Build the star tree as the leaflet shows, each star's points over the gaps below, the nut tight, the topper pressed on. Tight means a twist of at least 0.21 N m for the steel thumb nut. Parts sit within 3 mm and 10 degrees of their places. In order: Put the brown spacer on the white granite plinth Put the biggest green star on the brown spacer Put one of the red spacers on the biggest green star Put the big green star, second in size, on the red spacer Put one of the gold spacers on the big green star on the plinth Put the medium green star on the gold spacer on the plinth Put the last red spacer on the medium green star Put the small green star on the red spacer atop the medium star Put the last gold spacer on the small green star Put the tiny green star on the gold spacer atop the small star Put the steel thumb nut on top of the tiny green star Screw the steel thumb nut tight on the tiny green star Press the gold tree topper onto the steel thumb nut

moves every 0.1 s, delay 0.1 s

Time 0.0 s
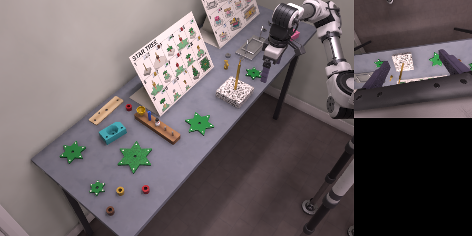C550 R590710480500600500443500418110e650689536

hold
R500498500
R500493500e500493500
R500485500e500485500
R500478500e500479500
R500474500e499477499
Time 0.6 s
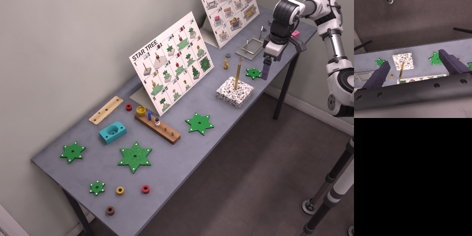C550 R590705480500600500443500418110e650686536

R500476500e500477499
R500479500e500479500
R500480500e500479500
R500479500e500479500
R500479500e500479500
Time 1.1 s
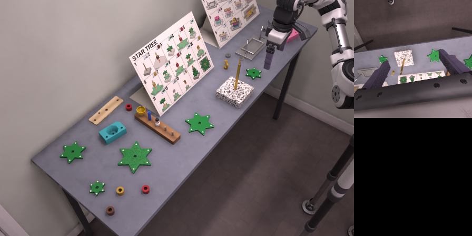C550 R590693480500600500443500418110e650674535

R500478500e500479500
R500479500e500479500
R500479500e500479500
R500481500e500480501
R500482500e501480501
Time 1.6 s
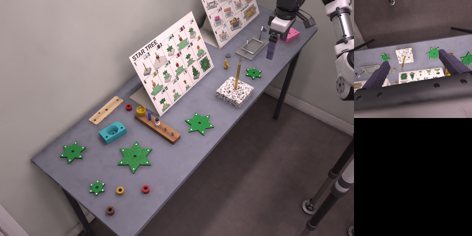C550 R590681480500600500443500418110e650661535

R500486500e501482502
R500492500
hold
hold
hold
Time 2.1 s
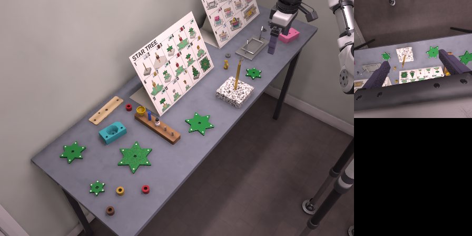C550 R590677480500600500443500418110e650656536

hold
R487508498501506501460
R472518497502512503460
R460525495503516504460
R456528494504518505500
R454529494505518505460e468495491
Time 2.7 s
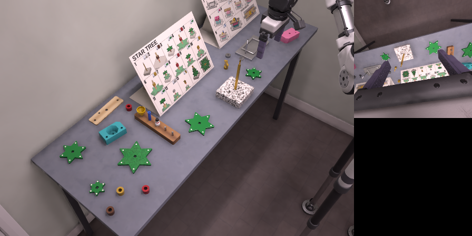C550 R580684478497600503432500427100e645654534

R454529494505519505464e461502492
R454530494505519504500e459504490
R455530495505519504500e457511490
R457530493505519504500e457511487
R459530492506519503500e459506483
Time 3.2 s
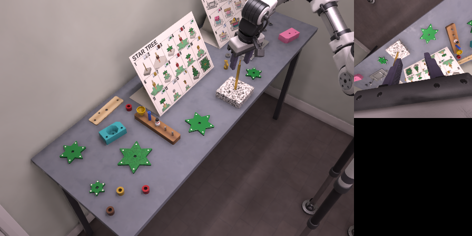C550 R555700475493599514410500456050e621656528

R462529490506519503500
R466529487506519503500
R470529484506518502500
R474529482506518502500
R478530479506519501500
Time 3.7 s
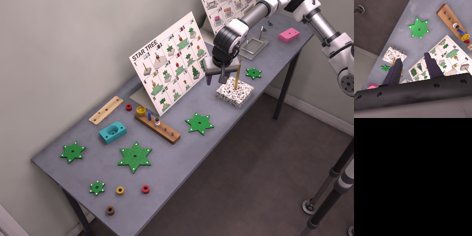C550 R537716469498596526401501488050e602657515

R482530478506519501500
R486529476506519500500
R489529474506519500500
R493529471506518499500
R497529469506518499500e473513464
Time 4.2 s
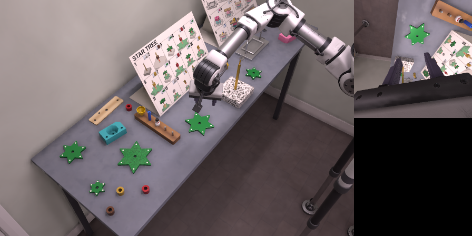C550 R529730458507593535402500520050e587663502

R501529466506518498500e476513463
R504529464506519498500
R508529462505519498500
R511529461505518498500
R514529459504518497500
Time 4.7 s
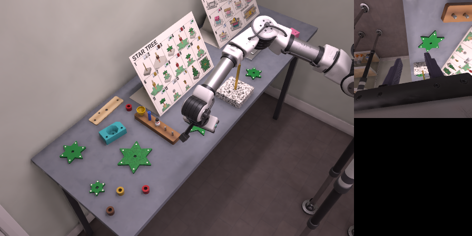C550 R530745441524589540414500551050e574672483

R515530458504519496500
R516530458504519496500
R517529457504518496500
R517528457504518496500
R516528457503518495500
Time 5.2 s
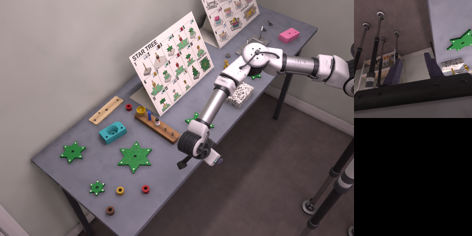C550 R538760419542583536436500577050e568686466

R514525463502516496500
R511519471501513497500
R506510484501507498500
R502504494
hold
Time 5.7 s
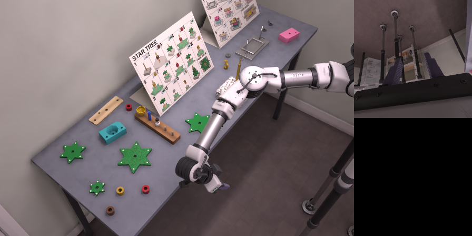C550 R544771402556579527457500590050e566697453

hold
hold
B503503500
B507507500
B512513500
B518518500
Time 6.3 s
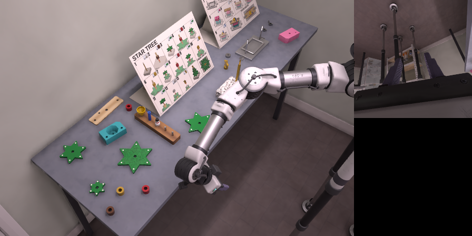C550 R543771402556579527457500590050e565697452

B523524500
B527528500
B531532500
B535536500
B538539500
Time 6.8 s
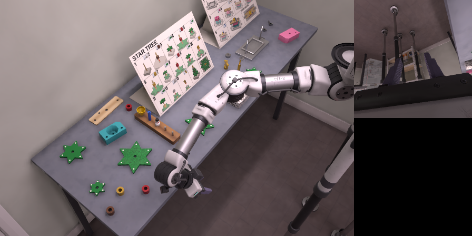C550 R523771398556579527457500590050e542697448

B540542500
B541543500
B542544500
B543545500
B543545501
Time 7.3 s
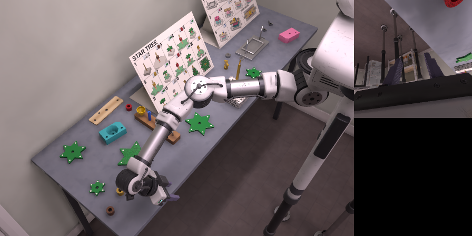C550 R496771392556579527457500590050e518697443

B542544501
B540542500
B538539500
B535536500
B532533500
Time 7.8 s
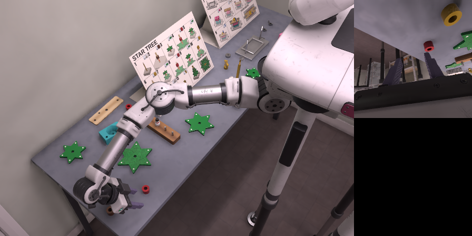C550 R463771385556578527457500590050e483697435

B528529500
B524525500
B519520500
B514515500
B509509500
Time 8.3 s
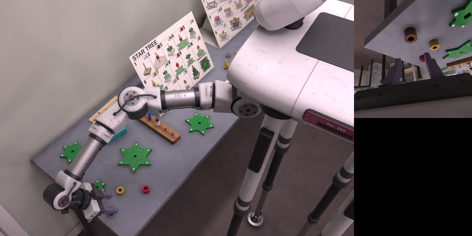C550 R446771382556578527457500590050e468697432

hold
hold
hold
hold
hold
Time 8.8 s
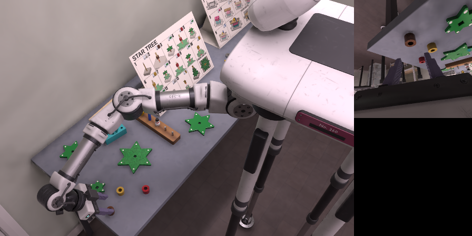C550 R443771381556579527457500590050e465697432

R498512500
R498524500
R498530500
R498527501500500500460
R500519500500500501460
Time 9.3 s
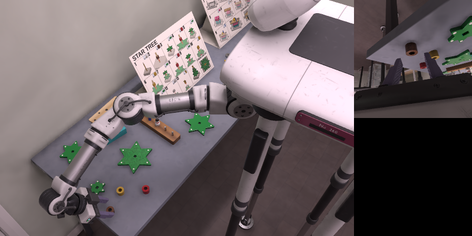C550 R442779381556578527457500590050e465702430

R501510500500500501460
hold
hold
R500500500499500500466
hold
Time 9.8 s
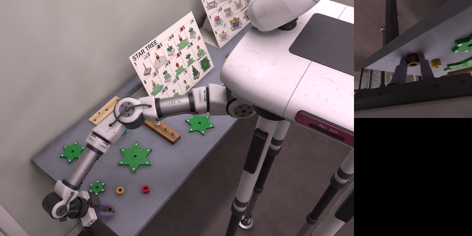C550 R442784381555579527457499590026e466705429

hold
hold
R500483501
R503467505501501500500
R509464519500502500500
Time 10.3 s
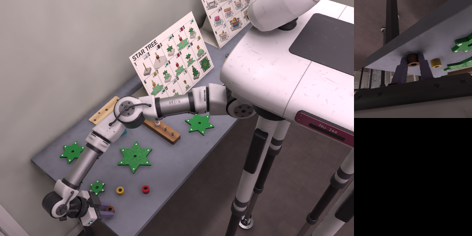C550 R442782382556579527457500590025e465704430

R517472534500502499500
R522479544500503499500
R524484548500504499500
R525486549500504499500
R525487549500503499500
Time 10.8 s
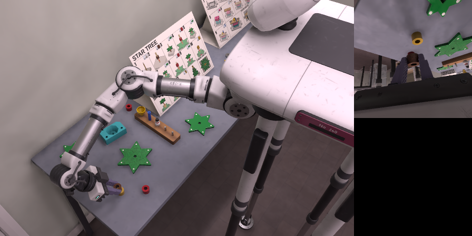C550 R451768398556579524461500592025e467691454

R525487548500503499500
R525488548501503499500
R526488548501504500500
R526488548500504500500
R526487548500503499500e533479541
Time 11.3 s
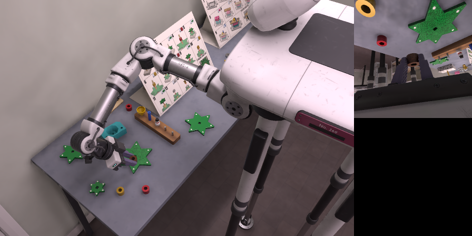C550 R465761426557579521467499594025e482680485

R527487547500503499500
R528487546500503499500
R530487545500503499500
R531487544500504499500
R531487543500504500500
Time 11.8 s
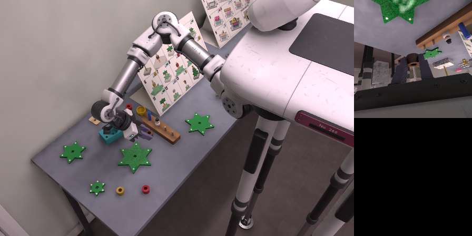C550 R480755450559579517472500596025e503670503

R533486543500503500500
R535486542501503499500
R536486540501503499500e554490521
R537486538500503500500e559499521
R538486537500503500500e561496516
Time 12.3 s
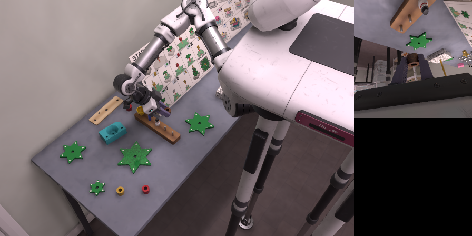C550 R496748469560579514478500597025e525663512

R540486537500504499500
R541486536500504499500
R543487534500503500500
R543487533501503500500e563495496
R544487531501503499500e564505495
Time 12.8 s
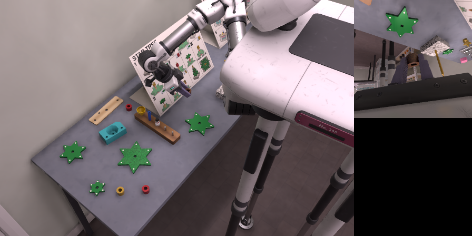C550 R519740490560579510484500599025e564658515

R544487531500503499500e562505490
R544488530500503499500e561508486
R544487530500503499500e559509482
R545488530500503500500e554504476
R545487530500503500500e549500472
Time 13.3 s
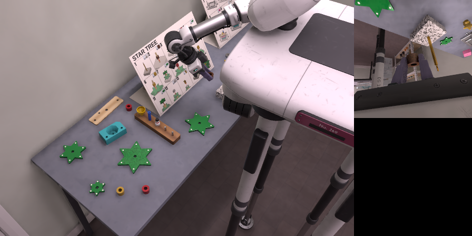C550 R540734504561579506489500599025e590661510

R544486529501503499500e544504473
R544487530501503499500e538505473
R543488531500503499500
R537490526500503500500
R529492519
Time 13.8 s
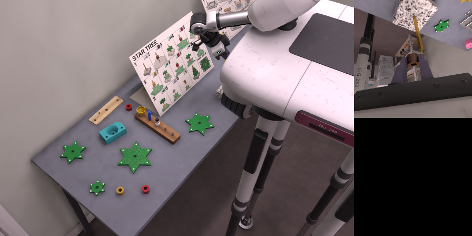C550 R563728519562579503495500600025e613662495

R516496511
R505499505500500499500
R500500501
hold
R500501499
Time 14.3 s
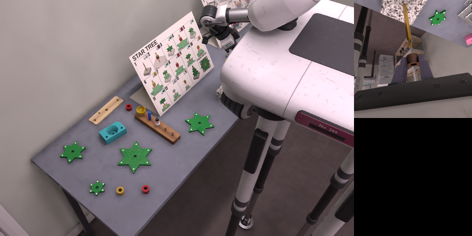C550 R571726525562578502497500600025e617661490

R500506499
R499511499
R499515500
R499516500e498500503
R500515500e497498502
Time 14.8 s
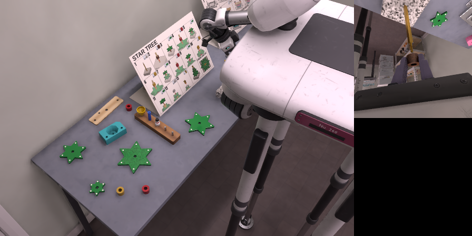C550 R571729524562578502497500600025e617663491

R500513499
R500513499e499501502
R500512500e498498502
R500512500e497499503
R500513500
